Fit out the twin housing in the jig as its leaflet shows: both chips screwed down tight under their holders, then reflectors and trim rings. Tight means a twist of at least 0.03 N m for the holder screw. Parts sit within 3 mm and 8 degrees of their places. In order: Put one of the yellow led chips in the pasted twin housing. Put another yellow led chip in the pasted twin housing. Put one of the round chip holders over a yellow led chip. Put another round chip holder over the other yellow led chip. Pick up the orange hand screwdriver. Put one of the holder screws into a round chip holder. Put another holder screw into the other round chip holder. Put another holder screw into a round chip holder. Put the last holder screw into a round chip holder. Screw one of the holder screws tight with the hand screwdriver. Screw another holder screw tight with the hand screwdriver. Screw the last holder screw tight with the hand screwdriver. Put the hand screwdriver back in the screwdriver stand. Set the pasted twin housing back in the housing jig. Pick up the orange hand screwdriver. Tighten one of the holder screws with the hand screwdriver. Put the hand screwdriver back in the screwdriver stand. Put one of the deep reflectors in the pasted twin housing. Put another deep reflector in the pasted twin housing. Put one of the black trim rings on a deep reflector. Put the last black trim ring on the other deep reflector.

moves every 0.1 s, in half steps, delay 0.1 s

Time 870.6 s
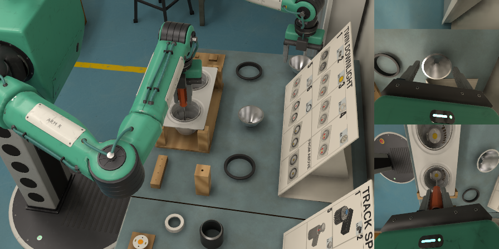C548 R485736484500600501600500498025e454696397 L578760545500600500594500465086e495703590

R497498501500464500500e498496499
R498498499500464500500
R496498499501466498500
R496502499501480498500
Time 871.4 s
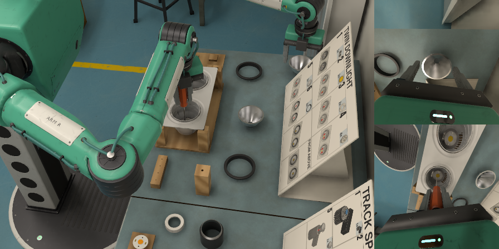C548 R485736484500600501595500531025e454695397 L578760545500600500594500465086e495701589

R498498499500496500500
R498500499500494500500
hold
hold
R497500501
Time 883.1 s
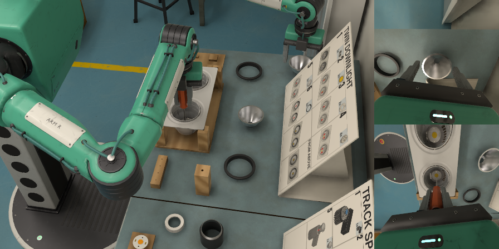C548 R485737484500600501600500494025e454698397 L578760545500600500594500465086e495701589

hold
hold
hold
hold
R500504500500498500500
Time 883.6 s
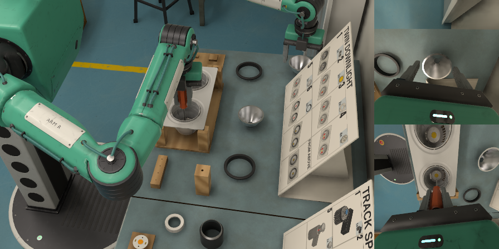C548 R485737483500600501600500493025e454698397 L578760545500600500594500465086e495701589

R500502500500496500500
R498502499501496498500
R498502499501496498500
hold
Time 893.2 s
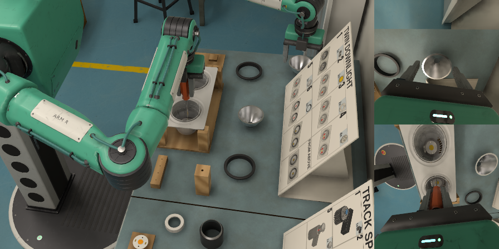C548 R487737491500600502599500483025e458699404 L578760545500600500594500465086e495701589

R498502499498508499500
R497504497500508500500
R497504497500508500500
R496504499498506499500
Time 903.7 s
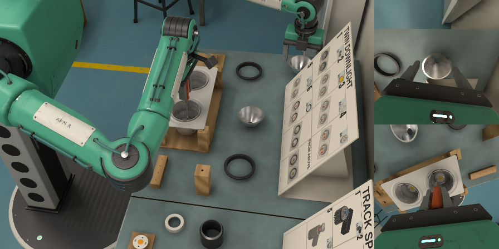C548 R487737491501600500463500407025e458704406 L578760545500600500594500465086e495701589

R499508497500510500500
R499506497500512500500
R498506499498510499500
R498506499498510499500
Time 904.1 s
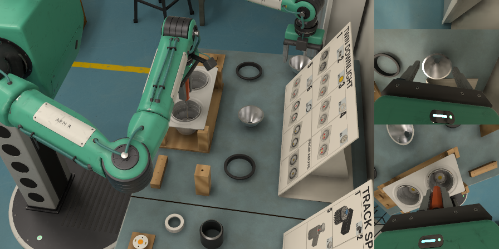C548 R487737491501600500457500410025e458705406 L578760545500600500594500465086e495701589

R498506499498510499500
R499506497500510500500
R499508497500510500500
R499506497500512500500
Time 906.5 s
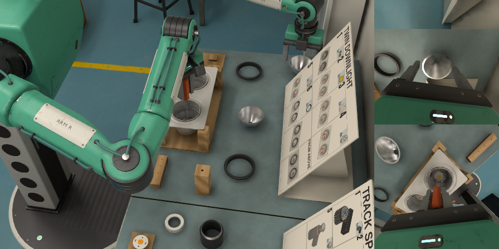C548 R487737491500600500425500434025e458706406 L578760545500600500594500465086e495701589

R496506499
R499506497500504500500
hold
R499506497500506500500
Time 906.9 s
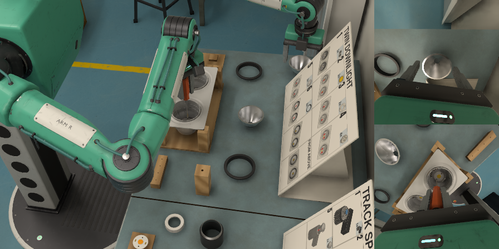C548 R487737491500600500423500436025e458706407 L578760545500600500594500465086e495701589

R496508499499508497500
R498506499498510499500
R498506499498510499500
R499508497500508500500
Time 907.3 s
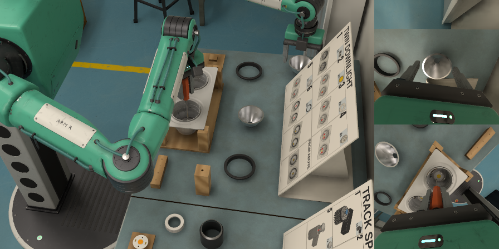C548 R487737491500600500419500441025e458707407 L577760545500600500594500465086e495701589

R499508497500506500500
R498506499498504499500
R498506499498504499500
R498506499498504499500
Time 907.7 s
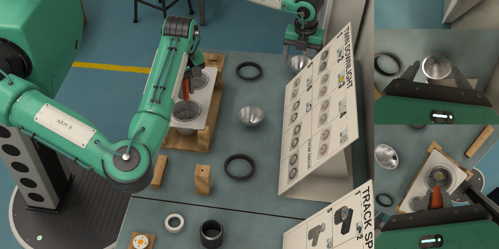C548 R487737491500600499417500444025e458707407 L578760545500600500594500465086e495701589

R499506497500504500500
R499508497500506500500
R499506497500508500500
R498506499498510499500
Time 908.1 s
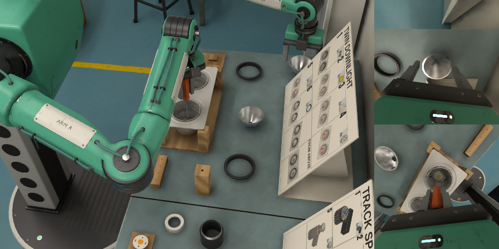C548 R487737491500600500416500446025e458707407 L577760545500600500594500465086e495701589

R498506499498510499500
R498508499498510499500
R498506499498510499500
R499506497500510500500
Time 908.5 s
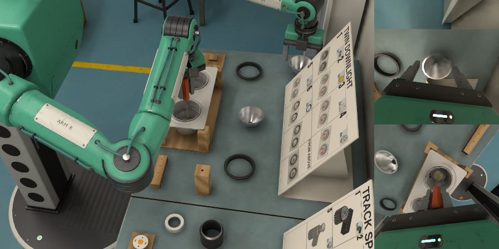C548 R487737491500600499412500452025e458707407 L578760545500600500594500465086e495701589

R499506497500506500500
R498506499498504499500
R498506499498504499500
hold
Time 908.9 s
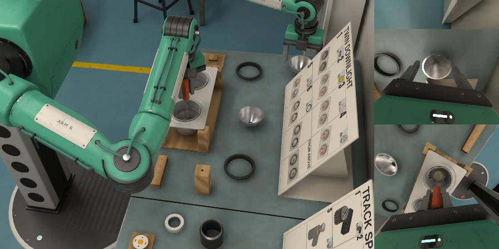C548 R487737491500600499410500456025e458707407 L578760545500600500594500465086e495701589

R499506497500504500500
R496506499499506497500
R496506499499508497500
R498506499498508499500
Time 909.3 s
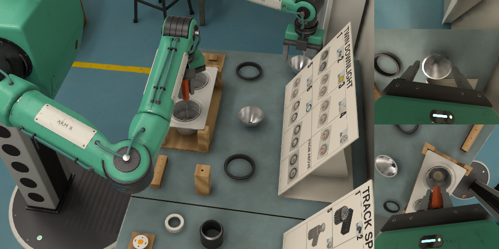C548 R487737491501600499409500459025e458708407 L578760545500600500594500465086e495701589

R501506498499506502500
R499506497500506500500
hold
R498506499498504499500
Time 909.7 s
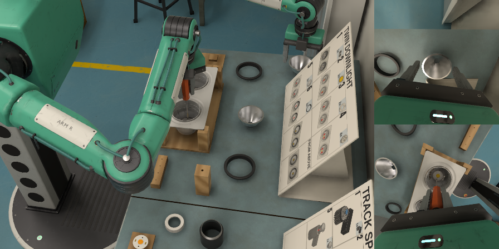C548 R487737491500600500407500462025e458708407 L578760545500600500594500465086e495701589

hold
R498506499498506499500
R499506497500508500500
R499506497500508500500
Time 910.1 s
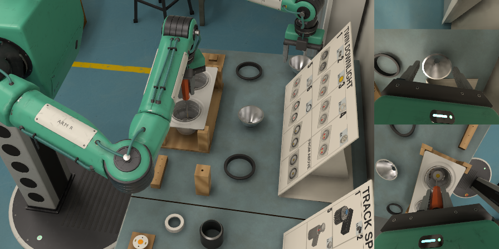C548 R487737491500600499406500465025e458708407 L578760545500600500594500465086e495701589

R499506497500506500500
R498506499498504499500
R498506499498504499500
R498506499498504499500
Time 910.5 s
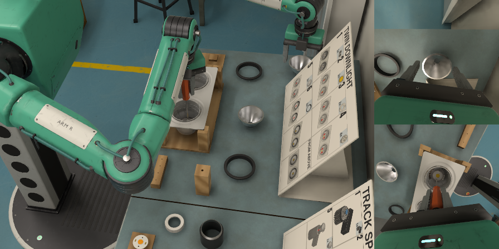C548 R487737491500600499405500469025e458708407 L578760545500600500594500465086e495701589

R499506497500504500500
R499506497500506500500
R497506501498508499500
R498506499498510499500
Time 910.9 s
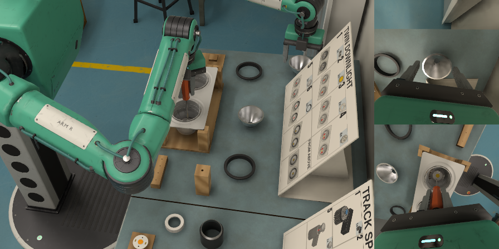C548 R487737491500600500404500472025e458708407 L578760545500600500594500465086e495701589

R499506497500510500500
R498506499500510500500
hold
R497506501498504499500
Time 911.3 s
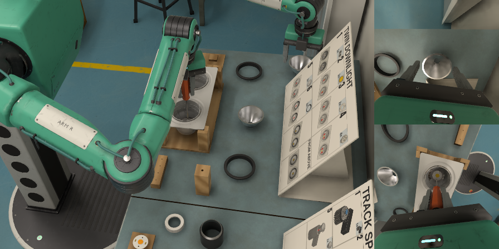C548 R487737491500600499402500478025e458708408 L578760545500600500594500465086e495701589

R498506499500504500500
R496506499501504498500
R496506499501504498500
R498506499500506500500
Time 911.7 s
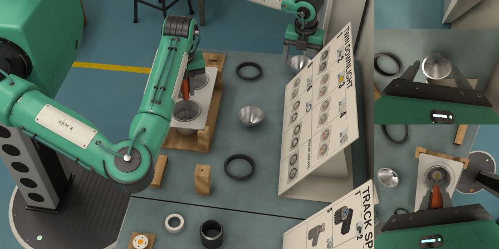C548 R487737491501600499402500480025e458708408 L578760545500600500594500465086e495701589

R500506500499508502500
R498506499500508500500
R498508499500506500500
hold
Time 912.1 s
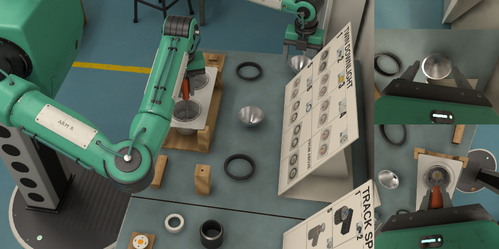C548 R487737491500600499401500484025e459709408 L578760545500600500594500465086e495701589

R498506499500504500500
R498506499500504500500
R498506499500504500500
R498506499500506500500
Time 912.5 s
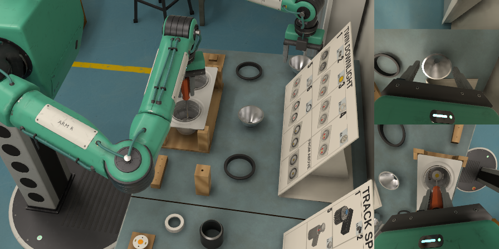C548 R487737491500600499401500487025e459709408 L578760545500600500594500465086e495701589

R496506499501508498500
R496508499501510498500
R498506499500510500500
R500506500499510502500
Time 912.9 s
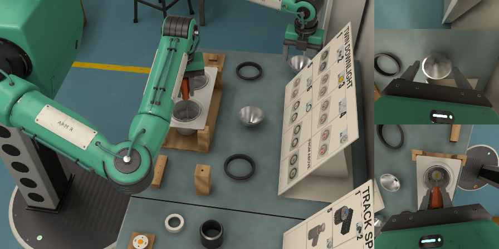C548 R487737491500600499400500492025e458709408 L577760545500600500594500465086e495701589

hold
R498508499500504500500
R496508499501504498500
R496506499501504498500
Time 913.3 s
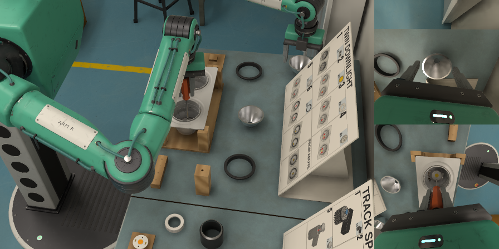C548 R487737491500600499400500496025e458709408 L578760545500600500594500465086e495701589

R498506499500504500500
R498506499500504500500
hold
hold
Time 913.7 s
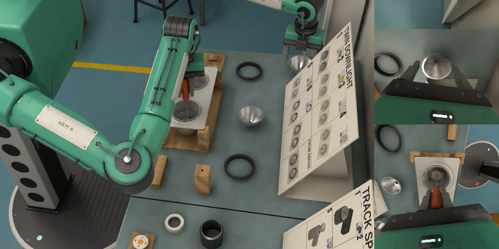C548 R487737491500600499400500498025e458709408 L578760545500600500594500465086e495701589

hold
hold
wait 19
R498502499500498500500e501494498
Re501486496
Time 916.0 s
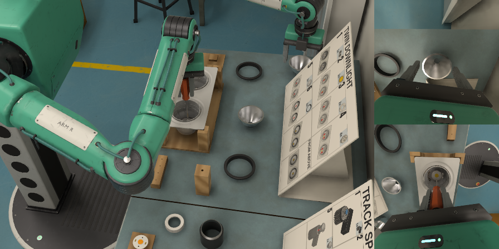C548 R487737491500600499400500498025e458709408 L578760545500600500594500465086e495701589

R498502499500496500500e502480494
R497502501498496499500e502478494
R497500501498496499500e501478496
R498500499500496500500e500478496
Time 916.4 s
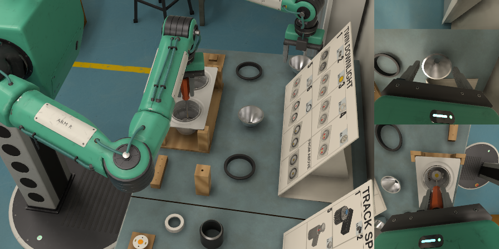C548 R487737491500600499400500495025e459705407 L578760545500600500594500465086e495702589

R498500499500496500500e500480494
R498498499500496500500e502480494
R498498499500496500500e500480496
R498498499500496500500e500478496
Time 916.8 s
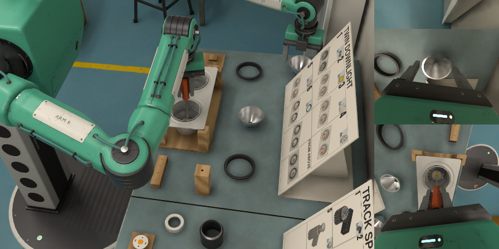C548 R487737491500600499400500492025e459701405 L578760545500600500594500465086e495702589

R498496499500496500500e501478496
R498496499500496500500e501482498
R498496499500494500500
R496496499
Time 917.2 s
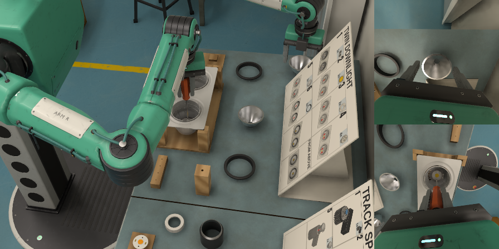C548 R487737491500600499401499489025e459696405 L578760545500600500594500465086e495702590

hold
hold
hold
R498496499
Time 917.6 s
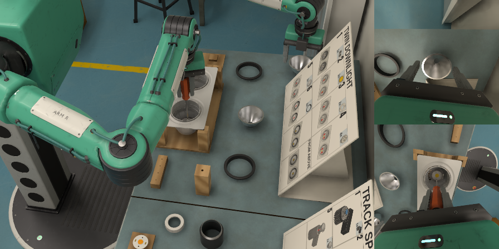C548 R487737491500600500401500488025e459696404 L578760545500600500594500465086e495701589

hold
hold
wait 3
R497496501500494500500
R497494501500488500500
